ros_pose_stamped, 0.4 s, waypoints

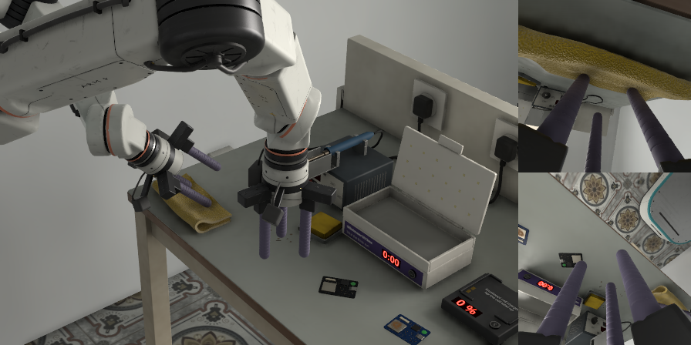R 489 -362 97, 0 0 -100, -100 7 0, 54. L 544 -59 30, 71 -5 -70, -29 89 -35, 67. Camera -214 -1190 919, 52 66 -54, 79 -62 1
right_pose: {position: {x: 0.4889, y: -0.3624, z: 0.0970}, orientation: {x: -0.682, y: 0.731, z: 0.000, w: 0.002}}
right_gripper: {position: 0.0543}
left_pose: {position: {x: 0.5440, y: -0.0587, z: 0.0304}, orientation: {x: -0.206, y: 0.899, z: -0.112, w: 0.369}}
left_gripper: {position: 0.0673}

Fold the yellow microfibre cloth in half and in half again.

right_pose: {position: {x: 0.4894, y: -0.3627, z: 0.0964}, orientation: {x: -0.682, y: 0.731, z: 0.000, w: 0.001}}
left_pose: {position: {x: 0.5452, y: -0.0590, z: 0.0295}, orientation: {x: -0.206, y: 0.900, z: -0.111, w: 0.367}}
left_gripper: {position: 0.0520}
